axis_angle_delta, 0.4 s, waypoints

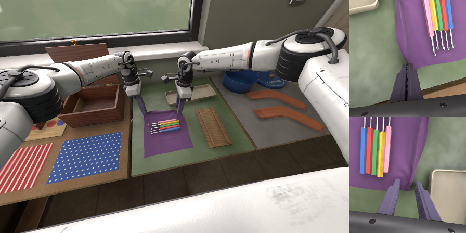R 552 -107 26, 0 11 -99, 100 0 0, 34. L 567 76 24, -21 -10 -97, -98 3 21, 2. Base. Head -10 52. Camera 144 -13 498, 61 -11 -79, -17 -98 0

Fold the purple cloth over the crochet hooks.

right position: -0.2 0.0 2.7; rotation: 0.98 -0.19 -0.04 0.2; gripper: 4.1
left position: 0.0 0.0 0.0; gripper: 0.0
head: -0.1 0.0
